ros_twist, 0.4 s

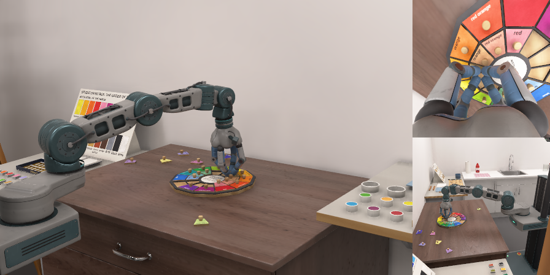R 760 -169 887, 9 -2 -100, -16 99 -3, 10, tips 0 -15 156, 14 0 156, 0 14 156, -14 0 157. Base. Camera -853 -1314 1508, 77 59 -25, 60 -80 -5

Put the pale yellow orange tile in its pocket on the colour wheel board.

twist: {linear: {x: -0.003, y: -0.001, z: 0.046}, angular: {x: 0.00, y: 0.00, z: -0.01}}
gripper: {position: 0.030}
thumb: {thumb_x: 0.000, thumb_y: -0.027, thumb_z: 0.003}
index: {index_x: 0.028, index_y: 0.000, index_z: 0.002}
middle: {middle_x: 0.000, middle_y: 0.025, middle_z: 0.002}
ring: {ring_x: -0.028, ring_y: 0.000, ring_z: 0.004}
cmd_vel: {linear: {x: 0.000, y: 0.000}, angular: {z: 0.000}}
